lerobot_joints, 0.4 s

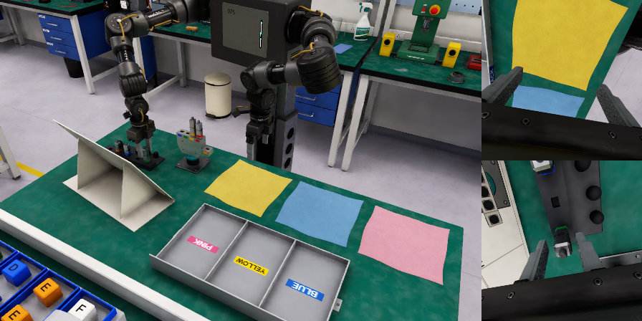R joints 86 18 -123 86 -56 -1 58, 529 -188 81, -1 0 -100, -98 -18 1, 42. L joints 94 35 -117 137 -70 -16 109, 351 236 182, 0 0 -100, -98 -18 0, 110. Torso joints 886. Base. Camera 1250 853 924, -64 -49 -59, -62 79 1
{"right_j1.pos": 86.2, "right_j2.pos": 18.4, "right_j3.pos": -123.2, "right_j4.pos": 86.0, "right_j5.pos": -55.7, "right_j6.pos": -1.1, "right_j7.pos": 58.1, "right_grip.pos": 38, "left_j1.pos": 93.7, "left_j2.pos": 34.5, "left_j3.pos": -116.6, "left_j4.pos": 137.3, "left_j5.pos": -70.3, "left_j6.pos": -15.6, "left_j7.pos": 109.4, "left_grip.pos": 100, "t1.pos": 885.6, "forward.pos": 0.0, "left.pos": 0.0, "turn_left.pos": 0.0}

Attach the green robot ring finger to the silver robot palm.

{"right_j1.pos": 84.1, "right_j2.pos": 17.9, "right_j3.pos": -123.6, "right_j4.pos": 83.7, "right_j5.pos": -54.4, "right_j6.pos": -1.9, "right_j7.pos": 56.9, "right_grip.pos": 38, "left_j1.pos": 93.0, "left_j2.pos": 34.5, "left_j3.pos": -116.8, "left_j4.pos": 136.8, "left_j5.pos": -70.1, "left_j6.pos": -16.3, "left_j7.pos": 108.9, "left_grip.pos": 100, "t1.pos": 890.1, "forward.pos": 0.0, "left.pos": 0.0, "turn_left.pos": 0.0}
